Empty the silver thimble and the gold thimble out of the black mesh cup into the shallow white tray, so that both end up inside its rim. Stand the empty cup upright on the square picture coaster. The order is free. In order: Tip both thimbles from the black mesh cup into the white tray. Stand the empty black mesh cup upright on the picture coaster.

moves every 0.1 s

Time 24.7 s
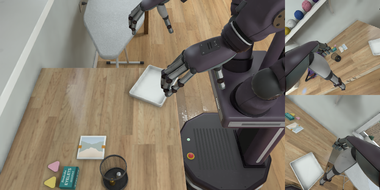C549 R512636443500600500400500500115t515476637i521609641m504609641r487610636l472611618e597584515 L536615354500600500600500500114t515524637i521391641m504391641r487390636l472389618e642587387

R501499501 L501499501
R499501496498500500500
R495504488495500500500
R490510475491499500500
R484516463486499499500
R480521454483499499500
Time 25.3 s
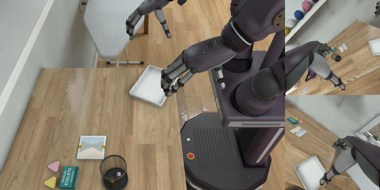C549 R509639436500600492400500499115t515476637i521609641m504609641r487610636l472611618e594585513 L536615354500600500600500500114t515524637i521391641m504391641r487390636l472389618e642587387

R477524449480499499500
R476526448480499499500
R475527448479499500500
R474528448479499500500e462516486
R475530448479498500500e456522490
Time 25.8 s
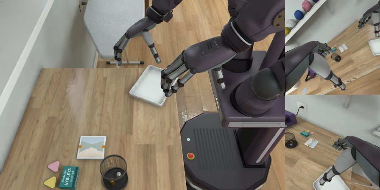C549 R499650413503594465400502497115t515476637i521609641m504609641r487610636l472611618e582589505 L536615354500600500600500500114t515524637i521391641m504391641r487390636l472389618e642587387

R475531448478498499500e450528493
R475532449478499499500e448533494
R476532449477499499500e450535491
R477533449477499499500e453538487
R478535450476499499500e456541485
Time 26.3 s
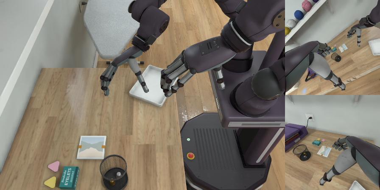C549 R489663389506579439400502494115t515476637i521609641m504609641r487610636l472611618e561602501 L536615354500600500600500500114t515524637i521391641m504391641r487390636l472389618e642587387

R479535450476499499500
R481536452475499499500
R485535453475498499500
R488534457475499500500
R492531460476499500500
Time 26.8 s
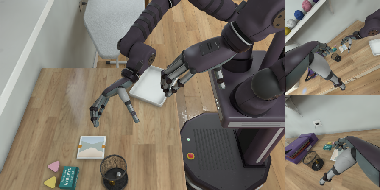C549 R481676368509555417400502490115t515476637i521609641m504609641r487610636l472611618e545622494 L536615354500600500600500500114t515524637i521391641m504391641r487390636l472389618e642587387

R495526467479499500500
R499520474483499499500
R500512484488500499500
R501505493493500500500
hold
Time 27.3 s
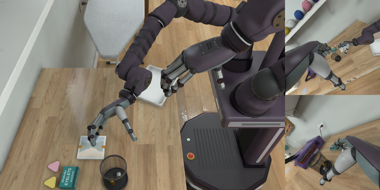C549 R480683357510535407401500489115t515476637i521609641m504609641r487610636l472611618e538637489 L536615354500600500600500500114t515524637i521391641m504391641r487390636l472389618e642587387

hold
hold
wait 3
R502498501
hold
hold
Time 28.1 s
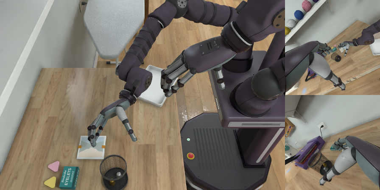C549 R480683357510534407401500489115t515476637i521609641m504609641r487610636l472611618e538637489 L536615354500600500600500500114t515524637i521391641m504391641r487390636l472389618e642587387

R502498501
hold
hold
R501500500
R502503493
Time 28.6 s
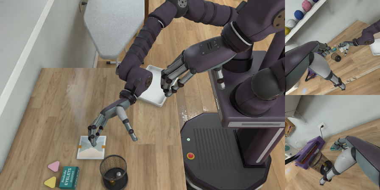C549 R480683357510534407401500489115t515476637i521609641m504609641r487610636l472611618e538637489 L536615354500600500600500500114t515524637i521391641m504391641r487390636l472389618e642587387

R503506484e499511485
R505509471
R505510461t500501500i500499500r500499500
R506509455m500499500
R506506454t500503501i500496500m500496500r500496500l500497502
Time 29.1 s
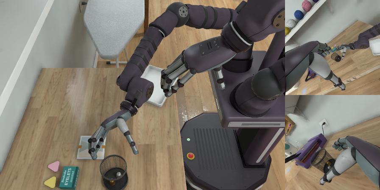C549 R482687345511534407401500489115t515477638i521608641m504609641r488609636l472611618e539643478 L536615354500600500600500500114t515524637i521391641m504391641r487390636l472389618e642587387

R505503459
R504501466t500502501m500497500r500497500
R503500475i500499500
R503499483
R502499491
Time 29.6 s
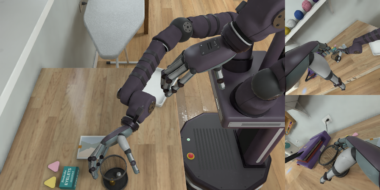C549 R483688331511534407401500489111t515479639i521605641m504605640r488606636l472608620e542651465 L536615354500600500600500500114t515524637i521391641m504391641r487390636l472389618e642587387

hold
hold
Rt500506501i500494500m500494500r500494500l501495501
Rt500514501i500488500m500488500r500488500l501486501
Rt500513500i500488500m500488500r500488500
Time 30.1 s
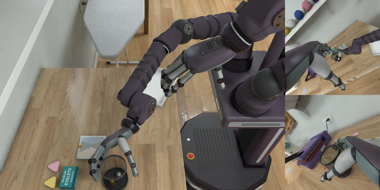C549 R483688330510534407401500489098t515486640i521598641m504599640r488599636l473600621e543652464 L536615354500600500600500500114t515524637i521391641m504391641r487390636l472389618e642587387

Rt500511500i500488500m500488500r500488500l500490499
Rt500511500i500488500m500488500r500488500l499489500
Rt500512500i500488500m500488500r500488500l499488500
Ri500488500m500488500r500488500l500489500
Rt500512500i500496499m500499499r500498500l500499500
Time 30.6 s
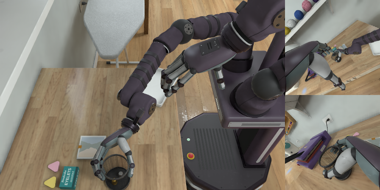C549 R483688330510534407401500489068t516498639i521580641m504582641r487584636l472582621e543651464 L536615354500600500600500500114t515524637i521391641m504391641r487390636l472389618e642587387

Rt500528499i500492498m500497498r500497499
Rt500541496i499486497m500494498r501495499
Rt499538496i499483497m500491498r501494499l500498500
Rt499539494i499479496m500486498
R501499501
Rl501497500
Rt498538494
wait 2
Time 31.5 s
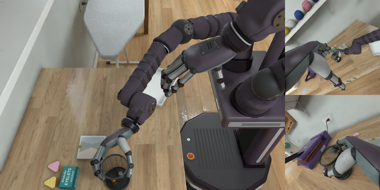C549 R483688330510534407401500489065t517502640i521580640m504583641r487586636l472584621e543651464 L536615354500600500600500500114t515524637i521391641m504391641r487390636l472389618e642587387

R502493503
R503486507
R504477519500498500500t497539494m501487497
R507473532500496500500
R509473549501495500500
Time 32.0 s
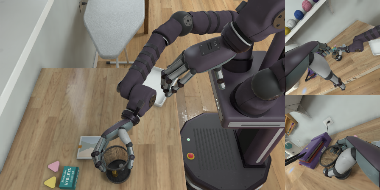C549 R484682336512534407401500487065t516502640i521580640m504583641r487586636l472584621e542646469 L536615354500600500600500500114t515524637i521391641m504391641r487390636l472389618e642587387

R513476559501494500500
R515480566501494500500
R516485568500494500500
R516488569500495501500
R517491569500495501500
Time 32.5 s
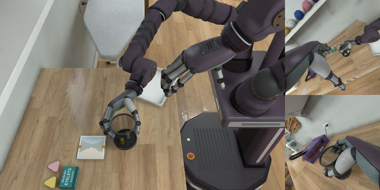C549 R489676363518535408402500481064t515503640i521580640m504583641r487586636l472584621e538634497 L536615354500600500600500500114t515524637i521391641m504391641r487390636l472389618e642587387

R517492569502495501500
R517494569503495502500
R517494569506496505500
R517494569509496508500
R518494569513496510500e522493562
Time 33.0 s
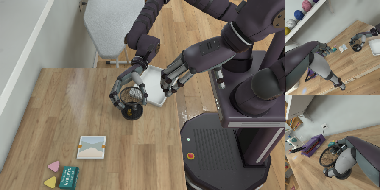C549 R496674391520543412403496476064t515503640i521580640m504583641r487586636l472584621e541631525 L536615354500600500600500500114t515524637i521391641m504391641r487390636l472389618e642587387

R517496568515496512500e526492560
R518497568516496513500
R518498567517496514500
R517498565518496515500
R516498562518497516500
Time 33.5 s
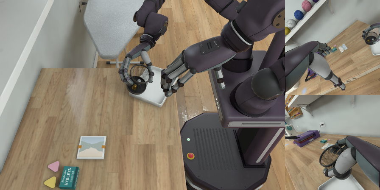C549 R502674419513565425406484470064t515503640i521580640m504583641r487586636l472584621e555625548 L536615354500600500600500500114t515524637i521391641m504391641r487390636l472389618e642587387

R516498558518497516500e541483534
R516499554518497516500e543479528
R515500549519497516500e542478521
R513500544518498515500
R511500535515498513500
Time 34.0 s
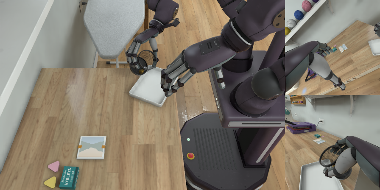C549 R506675442497583445412471461064t515503640i521580640m504583641r487586636l472584621e572616559 L536615354500600500600500500114t515524637i521391641m504391641r487390636l472389618e642587387

R508499526512499510500
R505499515507499506500
hold
hold
hold
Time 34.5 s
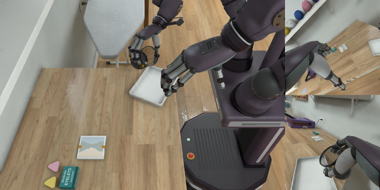C549 R507675447492587451415468458064t515503640i521580640m504583641r487586636l472584621e579612560 L536615354500600500600500500114t515524637i521391641m504391641r487390636l472389618e642587387

R501500499503499503500t497538494
R501502499506498506500
R501504498511496510500
R500506497514495513500
R500507496516494516500
